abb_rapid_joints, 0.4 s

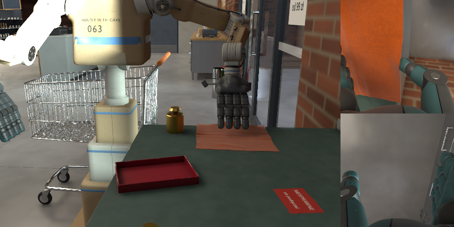R joints 52 14 55 16 -106 -83, 661 -242 77, 0 0 -100, 0 100 0, 156, tips 0 -96 181, 43 93 184, 14 93 184, -14 93 184, -43 93 184. L joints -22 73 110 65 -63 14, 342 538 14, 21 -1 -98, -98 -1 -21, 101, tips 0 15 180, 43 -112 174, 14 -112 174, -14 -112 174, -43 -112 174. Torso joints 578. Camera 1566 424 401, -96 -9 -28, -9 100 -1
T_ROB_R: MoveAbsJ [52.1,13.7,55.4,15.6,-105.5,-82.8], vmax, fine, tool0;
T_ROB_R: g_MoveTo 156.4;
T_ROB_R: Set_thumb [0.0,-95.8,180.6];
T_ROB_R: Set_index [42.7,92.9,183.7];
T_ROB_R: Set_middle [14.2,92.9,183.7];
T_ROB_R: Set_ring [-14.2,92.9,183.7];
T_ROB_R: Set_little [-42.7,92.9,183.7];
T_ROB_L: MoveAbsJ [-21.5,72.7,109.6,65.3,-63.3,13.9], vmax, fine, tool0;
T_ROB_L: g_MoveTo 101.0;
T_ROB_L: Set_thumb [0.0,14.7,180.4];
T_ROB_L: Set_index [42.7,-112.2,173.7];
T_ROB_L: Set_middle [14.2,-112.2,173.7];
T_ROB_L: Set_ring [-14.2,-112.2,173.7];
T_ROB_L: Set_little [-42.7,-112.2,173.7];
Set_torso [578.2];

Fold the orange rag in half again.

T_ROB_L: MoveAbsJ [-17.9,73.7,109.0,67.6,-68.3,14.1], vmax, fine, tool0;
T_ROB_L: Set_thumb [0.0,14.5,180.5];
T_ROB_L: Set_index [42.7,-112.5,174.3];
T_ROB_L: Set_middle [14.2,-112.5,174.3];
T_ROB_L: Set_ring [-14.2,-112.5,174.3];
T_ROB_L: Set_little [-42.7,-112.5,174.3];
